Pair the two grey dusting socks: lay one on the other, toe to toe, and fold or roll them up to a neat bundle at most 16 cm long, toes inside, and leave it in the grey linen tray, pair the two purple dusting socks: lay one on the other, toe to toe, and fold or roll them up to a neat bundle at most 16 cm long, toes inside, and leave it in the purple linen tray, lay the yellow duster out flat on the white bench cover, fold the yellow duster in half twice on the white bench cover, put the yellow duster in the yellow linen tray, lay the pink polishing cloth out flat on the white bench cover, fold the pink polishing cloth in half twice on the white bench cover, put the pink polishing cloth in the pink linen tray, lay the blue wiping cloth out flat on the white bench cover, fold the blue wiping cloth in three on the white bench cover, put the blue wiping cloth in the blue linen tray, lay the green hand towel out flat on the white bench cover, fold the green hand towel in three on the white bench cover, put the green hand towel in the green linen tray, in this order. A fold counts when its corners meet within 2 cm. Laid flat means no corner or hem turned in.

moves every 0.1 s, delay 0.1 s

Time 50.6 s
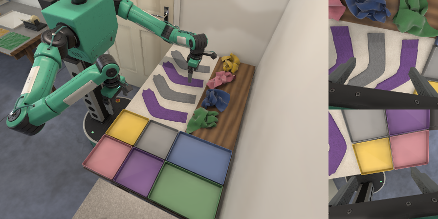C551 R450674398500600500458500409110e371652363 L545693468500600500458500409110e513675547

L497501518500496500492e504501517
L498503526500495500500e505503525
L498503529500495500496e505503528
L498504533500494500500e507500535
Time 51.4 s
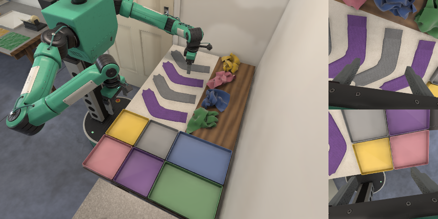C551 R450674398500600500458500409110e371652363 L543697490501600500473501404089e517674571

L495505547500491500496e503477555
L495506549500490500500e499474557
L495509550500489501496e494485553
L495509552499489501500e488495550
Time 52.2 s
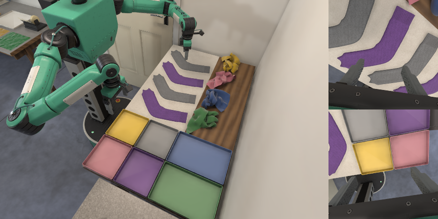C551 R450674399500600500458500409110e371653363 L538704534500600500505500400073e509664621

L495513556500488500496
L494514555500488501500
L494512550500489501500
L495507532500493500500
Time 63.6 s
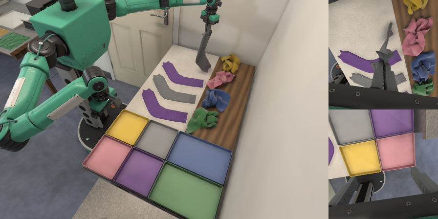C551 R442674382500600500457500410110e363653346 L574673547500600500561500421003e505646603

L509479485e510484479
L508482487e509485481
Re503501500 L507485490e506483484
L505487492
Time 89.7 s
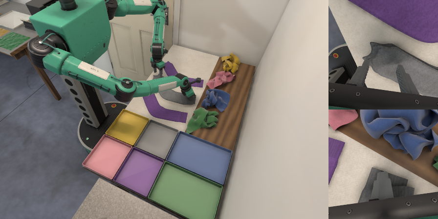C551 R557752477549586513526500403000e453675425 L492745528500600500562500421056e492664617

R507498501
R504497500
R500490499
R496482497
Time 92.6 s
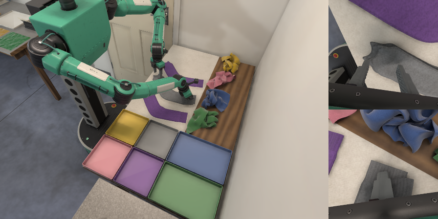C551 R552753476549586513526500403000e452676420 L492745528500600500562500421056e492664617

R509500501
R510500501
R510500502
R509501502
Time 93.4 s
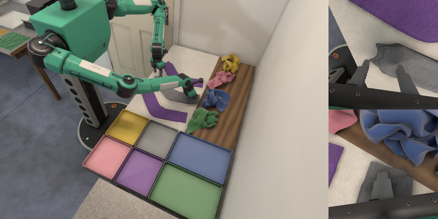C551 R559753478548587513526500403000e454676429 L492745528500600500562500421056e492664617

hold
hold
R497492499
R494484498
R489478496
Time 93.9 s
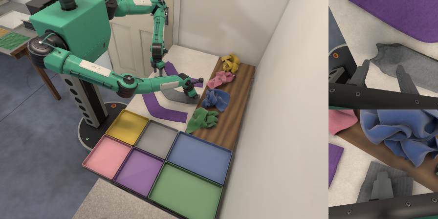C551 R559752478548587513526500403000e454675429 L492745528500600500562500421056e492664617

R484477494
R481480493
R483485493e495497479
R489492496
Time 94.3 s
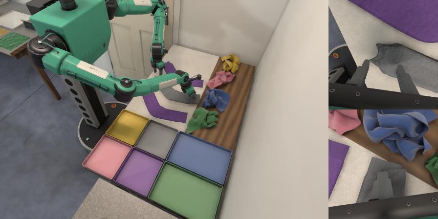C551 R554744476549586513526500403000e453670417 L492745528500600500562500421056e492664617

R495497498
hold
hold
R492494496500500501514
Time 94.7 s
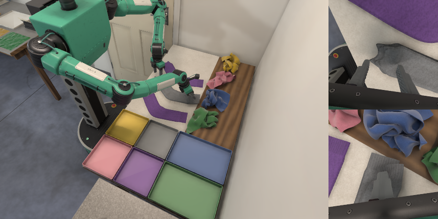C551 R551742475549586513526500403000e452670414 L492745528500600500562500421056e492664617

R485488493500501502515
R479485489500501502500
R476485488500501503508
R472484484499501503500
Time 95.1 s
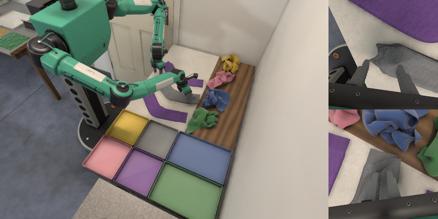C551 R545738472547588512525500403023e450667405 L492745528500600500562500421056e492664617

R469482483499500503508
R466482481499500504500
R463483480499501505508
R460482477499501505500
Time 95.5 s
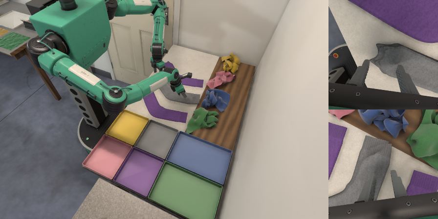C551 R534732465543590511524500403031e446663395 L492745528500600500562500421056e492664617

R456482475499501505507
R453482473499501505500
R451484474499501505508
R450486473499501505500
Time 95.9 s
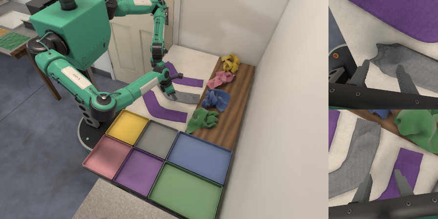C551 R517725455537592509522500403046e437657380 L492745528500600500562500421056e492664617

R450487472499502506508
R450489472499502506500
R451489472499501506507
R453489472499501505500
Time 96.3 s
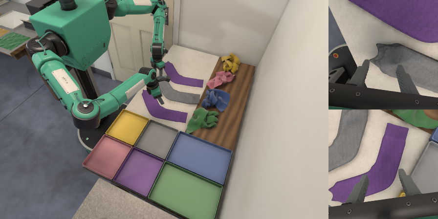C551 R497719444531595507520500402062e424653367 L492745528500600500562500421056e492664617

R454490473499501505508
R456491475499501505500
R458492476499501505508
R462494478499501505500
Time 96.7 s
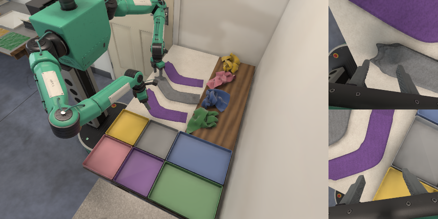C551 R478715433525597505519500402077e409649356 L492745528500600500562500421056e492664617

R464496479499501504507
R468497481499501504500
R470497483499501503508
R475497487500500503500
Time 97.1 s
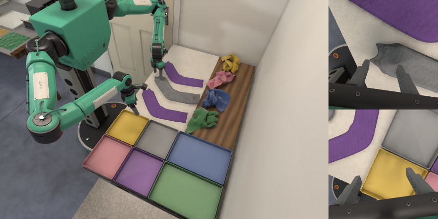C551 R463713424520598503517500401092e395646350 L492745528500600500562500421056e492664617

R479498490500500502500
R488499494
hold
R499499500
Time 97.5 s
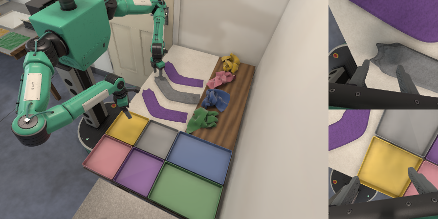C551 R455713420517598503517500401100e386645348 L492745528500600500562500421056e492664617

hold
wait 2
R499499501
R500500502
hold
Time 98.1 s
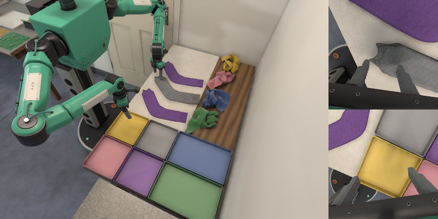C551 R455712420517599503517500401100e386645347 L492745528500600500562500421056e492664617

hold
hold
L501502498500503500494
L503505495500507500487
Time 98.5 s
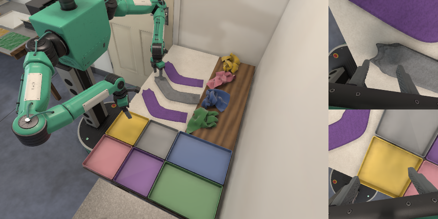C551 R455713420517599503517500401100e387645348 L492745528500600500561500421054e492664617

R499499500 L504508493500510500500
L503510492500511500500
L502511493500512500500
L502511495500512499500e506503490
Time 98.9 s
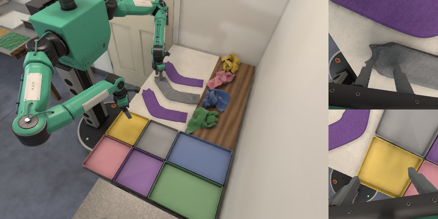C551 R455713420517599503517500401100e387645348 L493749525500600500551500414043e494666614

L500511497
L500509499500502500491
L499506499
L500502497500500500490
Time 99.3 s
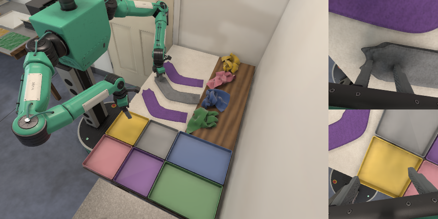C551 R455713420517599503517500401100e387645348 L494753524500600500542500409035e495667611

L501501497
L501501497500500500494
L502501496
L502501496500500500493
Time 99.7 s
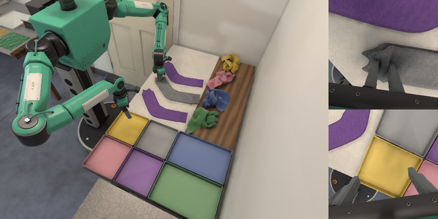C551 R455713420517598503517500401100e386645348 L495754523500600500542500409019e496668610

L502501496
L501501497500500500496
L501501497
L501501497500500500495
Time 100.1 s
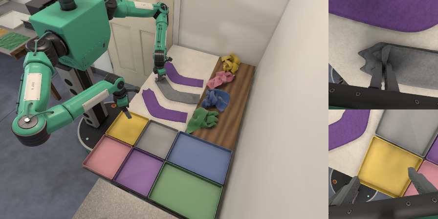C551 R455713420517598503517500401100e387645348 L496754521500600500541500409006e497668609

L502501496
L501501496
hold
hold
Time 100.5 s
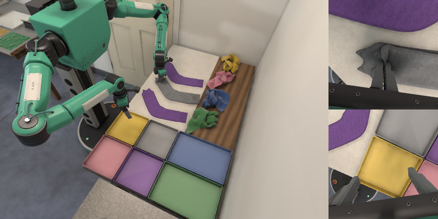C551 R455713420517598503517500401100e387645348 L496754520500600500541500409003e497669608

L500501500
hold
L500500500
L500496498502500500500
L501491496504500501500
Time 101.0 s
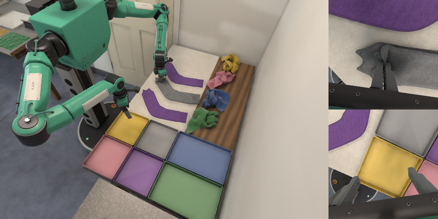C551 R455713420517598503517500401100e387645348 L496754520499600500541501409003e498669607

L502485494505500502500
L502481493506500503500
L503480490507500503500
L505481488508500504500
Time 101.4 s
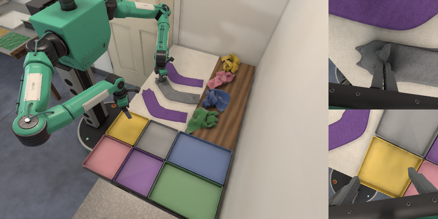C551 R455713420517599503517500401100e387645348 L497749517497600507541507409003e500668603

L507482485509500504500e516495468
L507484482510500504500e516495465
L507488480510500504500
L508491480510500504500
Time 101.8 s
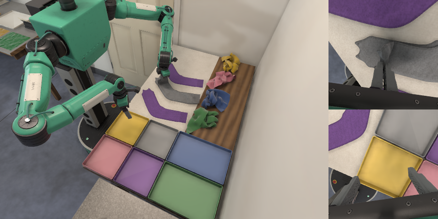C551 R455713420517599503517500401100e387645348 L500741511491598519540521411003e506666591

L509495480510500504500
L509500481509500504500
L508504482509500504500
L508507484509500504500
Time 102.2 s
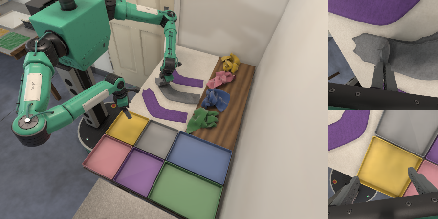C551 R455713420517599503517500401100e387645348 L504740502485593532538536415003e510667575

L507510486509500504500
L505513487508500503500
L504515489507500503500
L503515492507500503500
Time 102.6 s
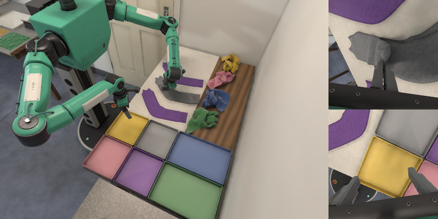C551 R455713420517599503517500401100e386645348 L507744496479587544536549420003e511670561

L501514495506500502500
L500511497504500501500
L500506499502500501500
hold
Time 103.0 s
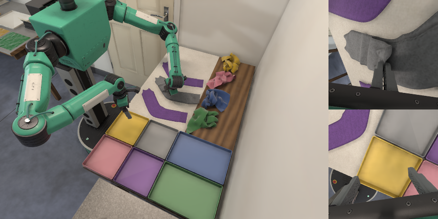C551 R455713420517598503517500401100e386645348 L508750493476582552534557425003e509674552

hold
hold
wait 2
L501500501
hold
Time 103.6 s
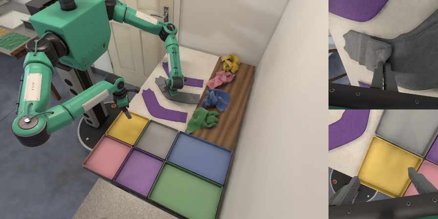C551 R455713420517598503517500401100e386645348 L508750493476582552534557425003e509674551

hold
hold
L499499501500500500515
L499499501500500500508
hold
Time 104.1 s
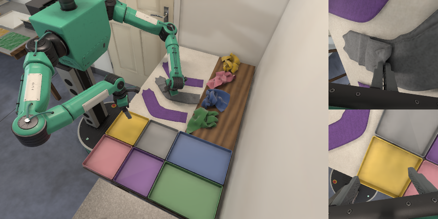C551 R455713420517598503517500401100e386645348 L509751493476582552534557425018e509674551

hold
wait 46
L499499501500500500511
hold
hold
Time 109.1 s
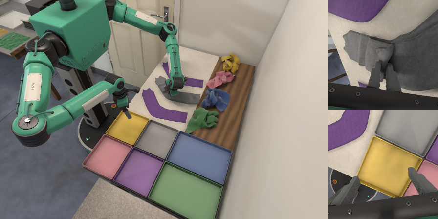C551 R455713420517598503517500401100e386645348 L509750493476582552534557425022e509674551

L500500501
L500497500e502493495
L501492497e505484492
L502485497500500500503e506482493
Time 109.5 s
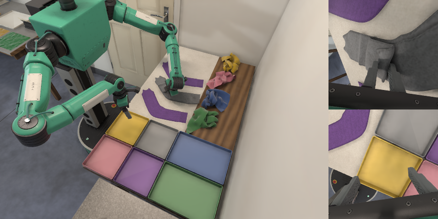C551 R455713420517598503517500401100e386645348 L509750493476582552534558426022e509673551

L500480500e505486499
L496478507498500499500
L493479514495500497500
L490483521492500496503
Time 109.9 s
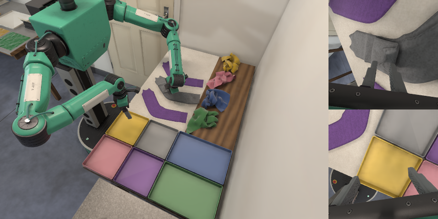C551 R455713420517598503517500401100e386645348 L509743493476582551534557425025e512667552

L489488526489500495500
L488492529487500494500
L487495530486500494500
L485499531486500494503
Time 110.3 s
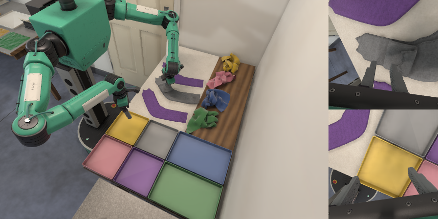C551 R455713420517598503517500401100e386645348 L504738502483591538538542418028e512663571

L485502530487500494500
L486505528487500495500
L487506526488500495500e483495546
L489508524489500495503
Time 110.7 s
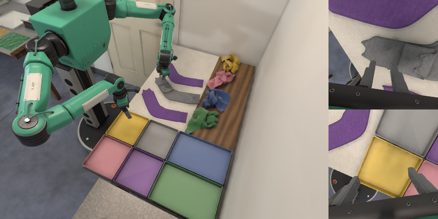C551 R455713420517598503517500401100e386645348 L499739514491598520540522411031e506661594

L491510520490500495500
L492511515491500496500
L493510511493500497500
L496507507495500498500
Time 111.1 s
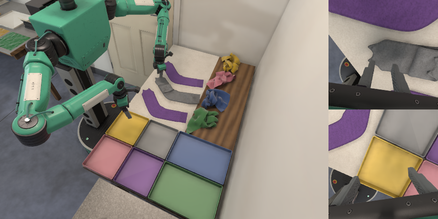C551 R455713420517598503517500401100e386645348 L495743523498600505541505409034e499660609

L498503503
L499500500499500500505
hold
L499499500500500500497
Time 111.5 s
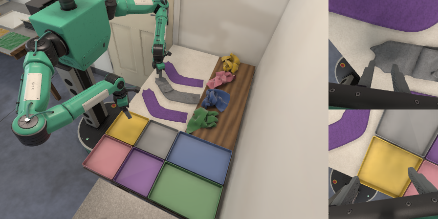C551 R455713420517599503517500401100e387645348 L494745525500600500541500409039e496660613

L499499501
hold
hold
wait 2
L499503501499500499503
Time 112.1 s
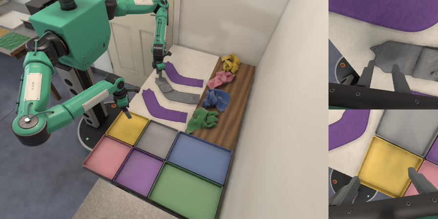C551 R455713420517599503517500401100e387645348 L494745525500600500541500409036e496660613

L499507503498500499500
L499510505497499498495
L499512504496499498500
L499514503496500498500
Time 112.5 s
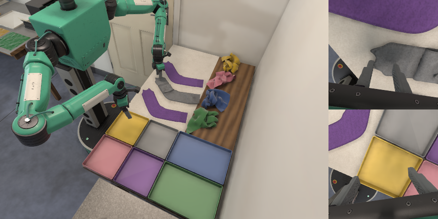C551 R455713420517599503517500401100e387645348 L494748526502600497542497409034e495661614

L499515502496500498500
L499512501
L499509501
L499504500
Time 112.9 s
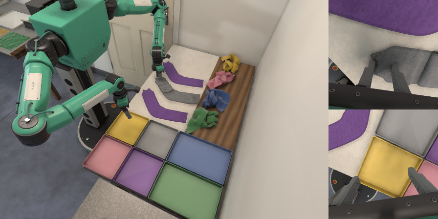C551 R455713420517599503517500401100e386645348 L494754526504600493542492410034e493664616

hold
hold
L500502499499500500493
L500502498499500500490
L500502497499500500494
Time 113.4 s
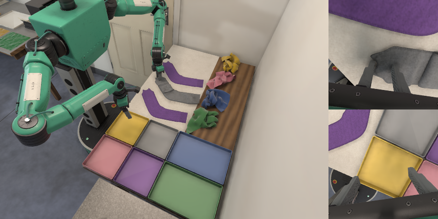C551 R455713420517598503517500401100e387645348 L494754526504600493542492410028e493664616

L501502497500500500490
L501502497
L501502497500500499495
L501502496
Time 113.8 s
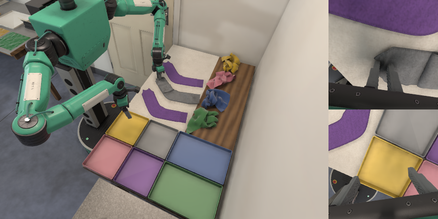C551 R455713420517598503517500401100e387645348 L494754526503600493542492410015e493664615

L501502496499500500497
L501502496
L501502497500500500495
L501502497
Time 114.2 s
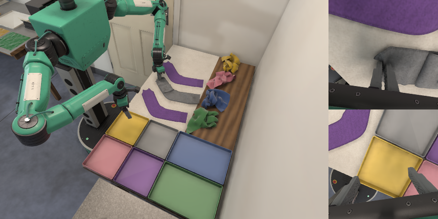C551 R455713420517598503517500401100e387645348 L495754524504600492542492410006e494664615

L501502497
L501502498
hold
hold
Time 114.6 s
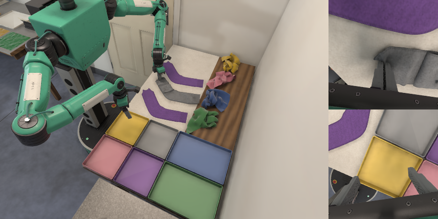C551 R455713420517598503517500401100e387645348 L495754524503600493542492410002e494665614

L501496497501500500500e505497494
L502490495503500501500
L504483493505500502500
L504479493506500503500
L504477491506500503500
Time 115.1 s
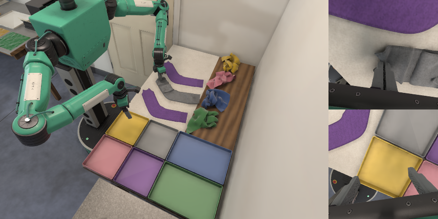C551 R455713420517599503517500401100e387645348 L496751522502600497542496409002e497663611

L504477489507500503500
L506478486508500503500
L507479483508500503500
L507482480508500504500e518494466
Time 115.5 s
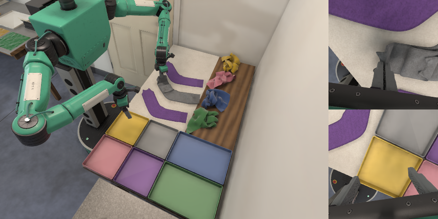C551 R455712420517599503517500401100e387645348 L499741516497600508542508410002e504661600

L507485478509500504500
L509489478509500504500
R499499500 L509493479509500504500
L509499479509500504500
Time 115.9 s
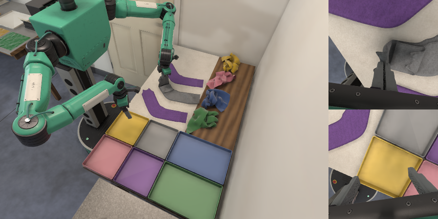C551 R455713420517599503517500401100e387645348 L502736508492598519541520411002e509659589

L509504478508500503500
L509509480508500503500
L508513483508500503500
L507515486508500503500
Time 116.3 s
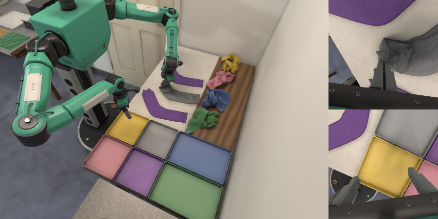C551 R455713420517599503517500401100e386645348 L506737499486594531540533415002e512661573

L505516488507500503500
L504516490506500503500
L503516491505500502500
L502515493505500502500
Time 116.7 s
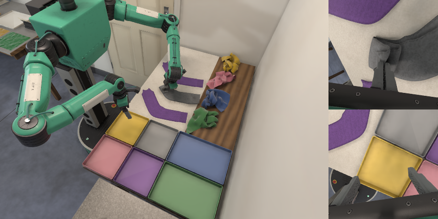C551 R455713420517599503517500401100e386645348 L509744494481590540538544419002e512666560

L502512496504501502500
L501507499
L500502500501500500500
L499500501
